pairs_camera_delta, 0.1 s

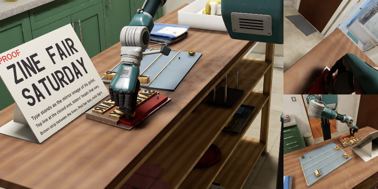R -33 51 1399, 5 91 42, -35 41 -84, 9, tips 14 30 124, 15 64 125, 7 44 70, -10 40 62, -21 39 56. Base. Camera 664, -5 -91 -41

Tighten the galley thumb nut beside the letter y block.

position x=+0 y=-1 z=-1 rotation rx=+0.4 ry=+9.2 rz=+4.1 grip=-9 thumb thumb_x=+2 thumb_y=+19 thumb_z=-7 index index_x=+4 index_y=-21 index_z=-7 middle middle_x=+0 middle_y=+0 middle_z=-2 ring ring_x=+0 ring_y=+0 ring_z=-3 little little_x=+0 little_y=+0 little_z=-2 | base forward=+0 left=+0 turn_left=+0.0
